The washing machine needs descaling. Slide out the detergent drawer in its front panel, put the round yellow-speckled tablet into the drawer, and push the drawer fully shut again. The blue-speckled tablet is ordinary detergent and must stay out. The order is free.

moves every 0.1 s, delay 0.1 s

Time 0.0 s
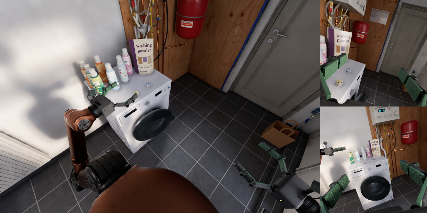C552 R585631293450507586586494550138e600690180 L453622376560507580580501440138e397693284

hold
L500501503498500501500
L501504508496500503500
L501508515492499506500
L502511520488499509500
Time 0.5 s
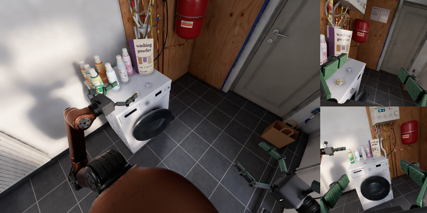C552 R585631293450507586586494550138e600690181 L453623379560512579580500440138e393690287

L502515524485498511500
L503519528483497512500
L502524529481495512500
L502527529481493513500
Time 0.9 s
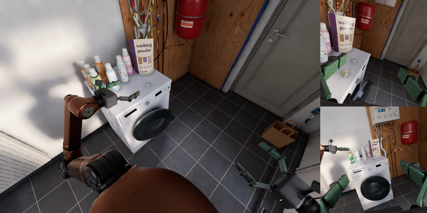C552 R585631293450507587586494550138e600690180 L454629388554535577582500442138e382675299

L501531527481491512500
L501534524482489511500
L500537520482488510500
L499539516483486509500
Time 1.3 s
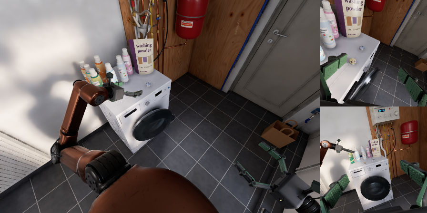C552 R585631293450507587586494550138e600690180 L455641397539558571588500452138e377661311

L498540511484484508500
L497540507485483506500
L497539503486482505500
L497538501487481504500
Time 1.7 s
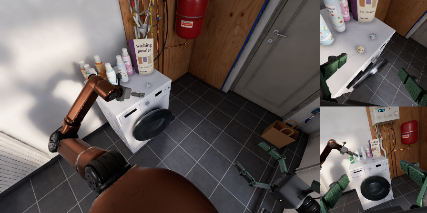C552 R585631293450507587586494550138e600690180 L454655400520573565596500471138e377653320

L497536499488479503500
L496535497489479502500
L496534496490478500500e506489517
L495534494491478500500e503484515
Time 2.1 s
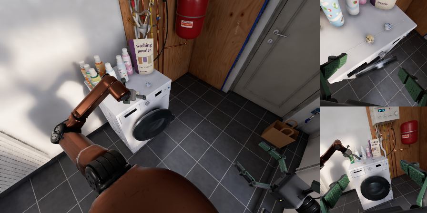C552 R585631293450507587586494550138e600690180 L453668400503582557600500496138e380650326

L495532494492478499500e502477515
L495531494493478499500e501476514
L495530494494477499500e502476515
L494530494495477499500e505480515
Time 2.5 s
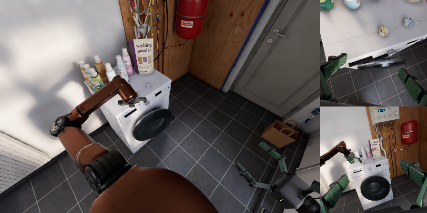C552 R585631293450507587586494550138e600690180 L451679398489587549597500523138e381642332

L494531494496477499500e506482515
L494531494496477498500e505484513
L493532495497477498500e508493512
L492533496497477498500e508496511
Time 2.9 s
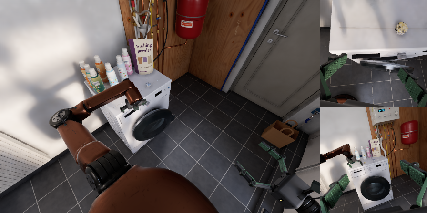C552 R585631293450507587586494550138e600690180 L449690396477589540587500549138e383636337

L490536498498479499500e507499509
L488538501499483499500
L487536505500489499500
L487533508
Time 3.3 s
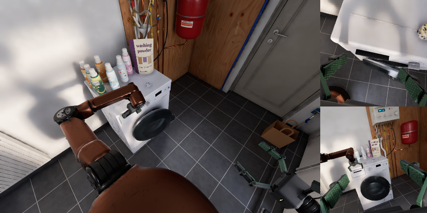C552 R585631293450507587586494550138e600690180 L445703396470590532574500568138e386638339

L489527509
L491523508
L494515506
hold
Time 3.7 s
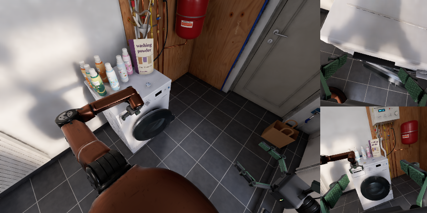C552 R585631293450507586586494550138e600690180 L442712399470590532573500569138e385641337

L498502501
hold
L500500500
L500500500500500500460
L500500500500500500460
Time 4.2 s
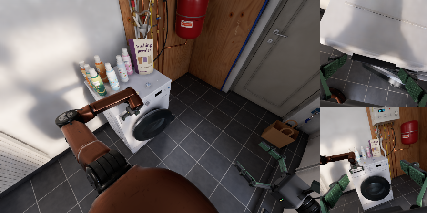C552 R585631293450507586586494550138e600690180 L441712400470590532573500568138e385642337

L500499500500500500460
L500499499500500500461
hold
hold
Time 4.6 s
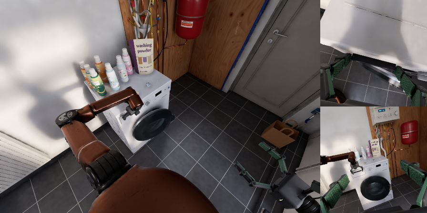C552 R585631293450507586586494550138e600690180 L441712400470590532573500568114e385642337

L501500500
hold
hold
L503500497
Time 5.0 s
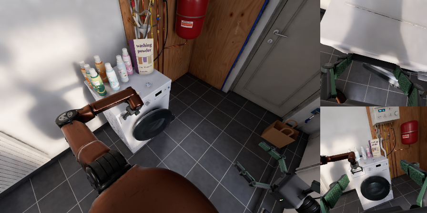C552 R585631293450507586586494550138e600690180 L441712400470590532573500568114e385642337

L508500491
L516500483
L523500475
L529500469
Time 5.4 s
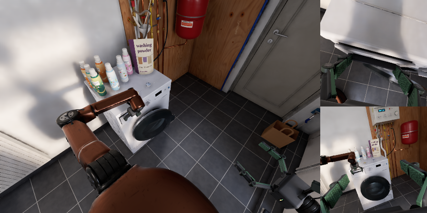C552 R585631293450507587586494550138e600690180 L445712395470590532573500568114e387643338

L533500465e514503513
L536500462e517494520
L537500462e520488525
L535500464e522489525
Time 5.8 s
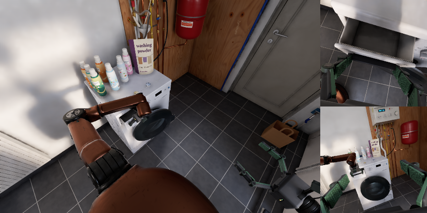C552 R585631293450507586586494550138e600690180 L457712383469589533573500569114e392643344

L531500467e524489524
L526500473e520493519
L519500479e516496514
L512499486e510498508
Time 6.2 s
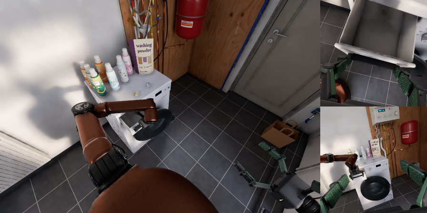C552 R585631293450507587586494550138e600690180 L466712373469589533573500569114e400640351

hold
hold
hold
hold
L500500499500500500518
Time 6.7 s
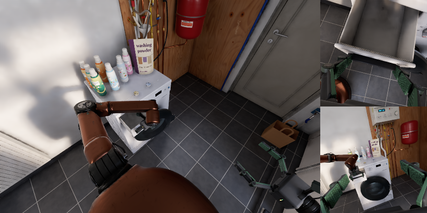C552 R585631293450507586586494550138e600690180 L467712371470590532573500569114e401640352

hold
hold
hold
hold
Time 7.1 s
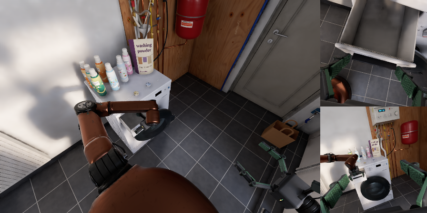C552 R585631293450507586586494550138e600690180 L467712371470590532573500569132e401640352

hold
L500497500
L501491499498501499500e500484504
L501481499497500497500e496469505
L500468501494500495500e490456502
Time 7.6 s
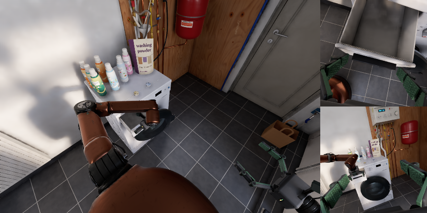C552 R585631293450507586586494550138e600690180 L468711371471590531573500568132e401636353

L499458505493501493500e486448496
L495454518494505494500e483440492
L491456532496509496500e486436489
L487465545499512499500e488446488
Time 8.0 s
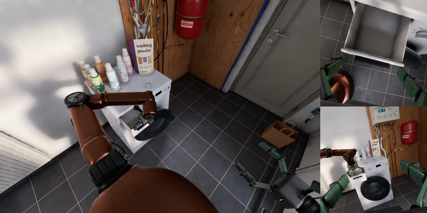C552 R585631294450507586586494550138e600691181 L467697375478594526575500566132e396616351

L486472554501514500500
L483478558502515501500
L482480559503515502500
L482481560504515502500
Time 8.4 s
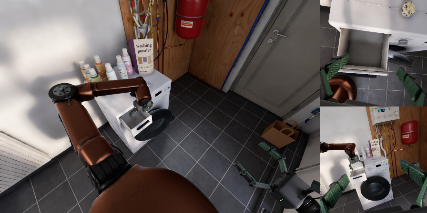C552 R585631293450507586586494550138e600690181 L462687393483594529585499553132e392606347

L482481559504515502500
L482481559504515502500
L482481557504514502500
L484483553504513501500
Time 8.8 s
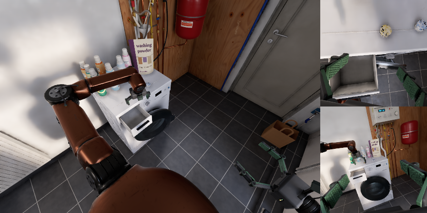C552 R585631294450507586586494550138e600690180 L456681414487593535593500536132e391607346

L486485545503511501500
L489489534503508501500
L493493523502506501500
L497496513
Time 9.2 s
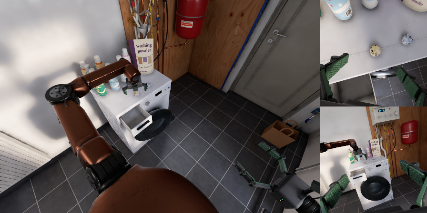C552 R585631293450507586586494550138e600690180 L451676429491592539597500524132e392607347

hold
hold
hold
L500501499501500500460
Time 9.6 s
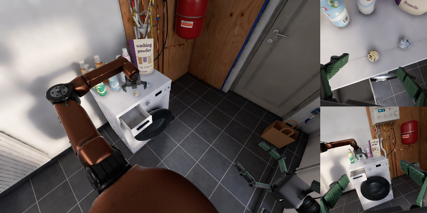C552 R585631293450507586586494550138e600690180 L451675431491591540598500522132e392607347

L500507502500500500460
L499514504500500500460
L498522508500500500460
L498527510500500500460
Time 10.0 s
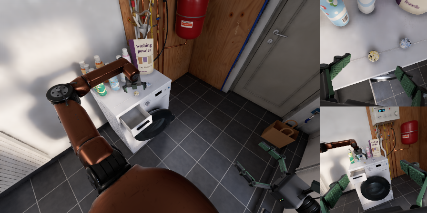C552 R585631293450507586586494550138e600690180 L451678432491591540598500522116e393608348

L497528511500500500460
L497526511
L497521509501500500500
L498517507
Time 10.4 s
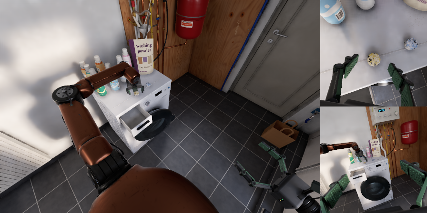C552 R585631293450507587586494550138e600690180 L450688436491591539598500522080e395614350

L499510504
hold
hold
hold
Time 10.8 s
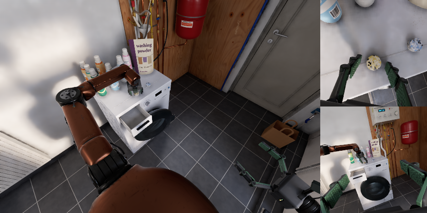C552 R585631293450507586586494550138e600690180 L450691437491591540598500522071e395616350

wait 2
L500499500500500500460
L500499500500500500460
L500499500500500500460
L500500500500500500463
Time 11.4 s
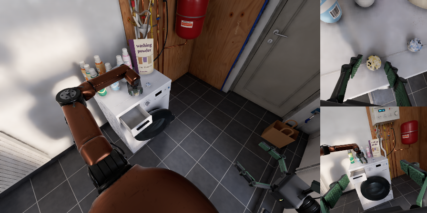C552 R585631293450507586586494550138e600690180 L450691437491591540598500522060e395616350

hold
hold
hold
hold
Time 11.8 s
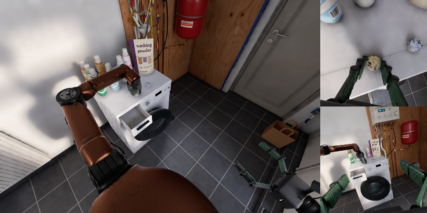C552 R585631294450507586586494550138e600690180 L450691437491591540598500522040e395616350

L500495499500499500500
L501488498500498500500
L501477495500496500500
L502467490499494500500
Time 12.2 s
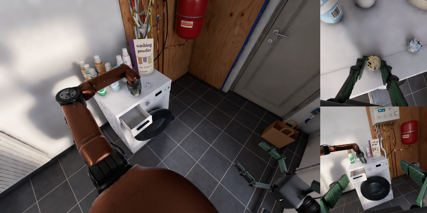C552 R585631293450507586586494550138e600690180 L450689437490591540597500523040e395614350

L502465478499491500500e496477494
L501472461499490500500e489484488
L500485446499489500500e482497483
L498493438498489500500
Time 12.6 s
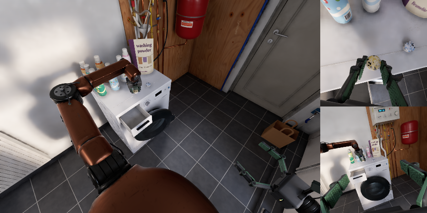C552 R585631293450507586586495550138e600690180 L450678428487591539594500533040e391608346

L497498436498489500500
L497500436498489500500
L497507439498488500500
L497518443498487500500
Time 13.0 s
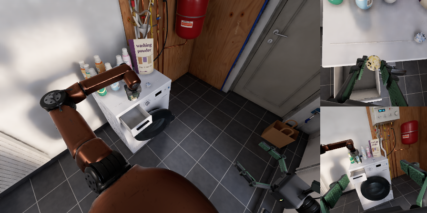C552 R585630293450507586586494550138e600690180 L449677407483592536589499545040e384614340

L498529455498488500500
L498538471498489500500
L499536486498492500500
L500530494499494499500
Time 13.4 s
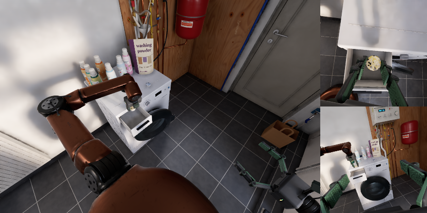C552 R585630293450507586586494550138e600690181 L448687392478592532582500557040e383617339

L500519498
hold
hold
hold
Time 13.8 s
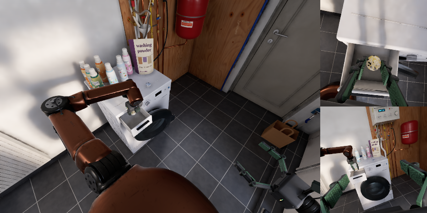C552 R585630293450507586586494550138e600690180 L448694392477592531580500560040e383618339

hold
L501509500
L500519500e503501504
L500535500
L500545500
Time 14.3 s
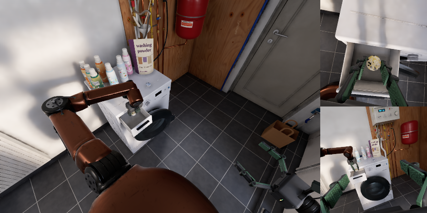C552 R585630293450507587586494550138e600690180 L448698392477592530580500560040e384619341

L500551499
L501550499
L501541499
L500531500
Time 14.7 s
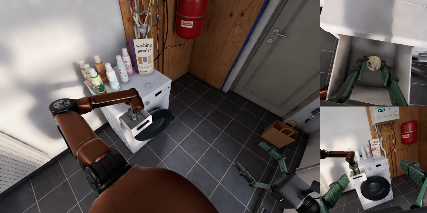C552 R585631293450507587586494550138e600690180 L448715392477592530580500560040e386629341

L500522500
L500517499
L500511499
hold
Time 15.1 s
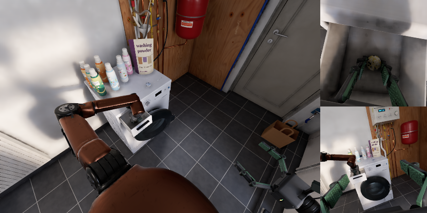C552 R585630293450507586586494550138e600690180 L448723391477593530580500560040e387634341

hold
hold
L500501500500500500530
hold
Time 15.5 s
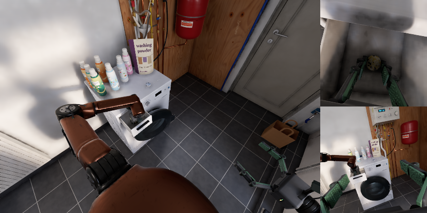C552 R585631293450507586586494550138e600690181 L448724392477592531580500560040e387634341

hold
L499500500
hold
hold
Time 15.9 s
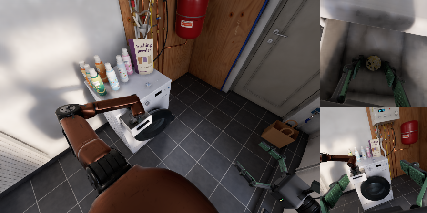C552 R585631293450507586586494550138e600690180 L448724391477592531580500560069e387634341

L500497500
L501490499500499500500
L503480497
L505466495500498500500
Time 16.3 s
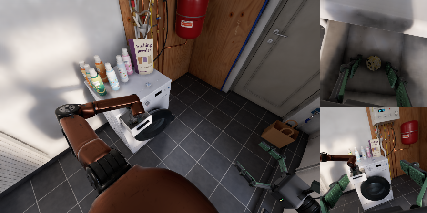C552 R585630293450507586586494550138e600690180 L448721391477592531580500561070e387632341

L507454492500498500500
L510444489500497501500
L514441485500497501500
L524449475500496501500
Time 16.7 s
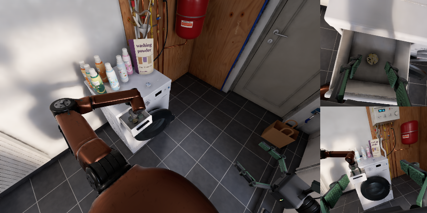C552 R585630293450507586586494550138e600690181 L452704388476592530578499563070e387622343

L533462466500496501500
L540479458500496501500
L543493455500496500500
L541509458500496500500e537534528
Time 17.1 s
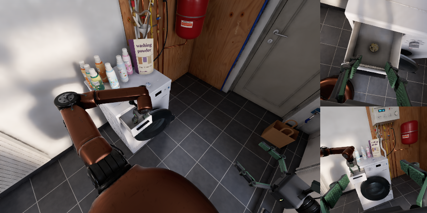C552 R585631293450507587586494550138e600690180 L464694375474592530575500566070e395622350

L536524463e539530526
L525537476e531518520
L512545487e518516509
L499541501e502508500
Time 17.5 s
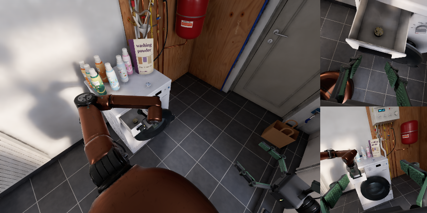C552 R585630293450507587586495550138e600690180 L473705365473591530573500568070e406631357

L489531510
L482517519
L477507523500500500500
L470501531
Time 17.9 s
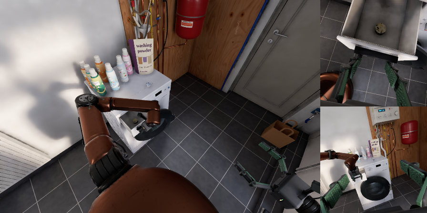C552 R585631293450507586586494550138e600690180 L469713370473592529573500568070e403629356

L463499538501500501500e480463488
L458499544502500502500e482460489
L457499545503500502500
L460499541503500502500
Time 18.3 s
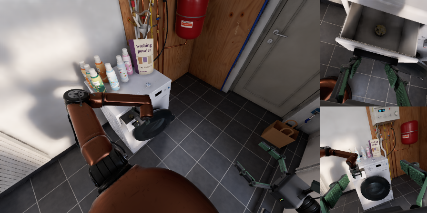C552 R585631294450507586586494550138e600690180 L456714384472591530573500568070e397616352

L465498536
L473498527502500501500
L480498521
L486498515501500501500
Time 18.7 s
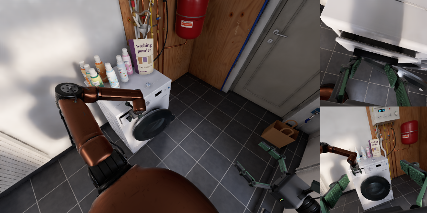C552 R585631293450507586586494550138e600690180 L446714394471590531573500568070e396607350

L488497513
L492497509
hold
hold
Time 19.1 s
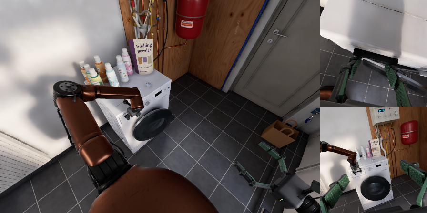C552 R585631294450507586586494550138e600690181 L443714397471590531573500568070e396605350

hold
L503495496501500501540
L510491489501500501540
L520482479501500501540
L527474472501500500540
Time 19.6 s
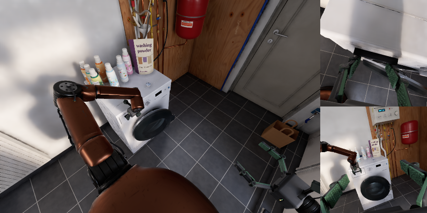C552 R585631293450507586586494550138e600690180 L445712395470590532573500568082e396605350

L529462471500500500540
L527453472500500500540
L524450475499500500534
L520453478
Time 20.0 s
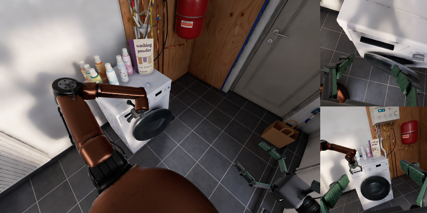C552 R585631293450507586586494550138e600690180 L454699385470590533573499568118e399597350

L515464484
L510475488
L506486493
hold
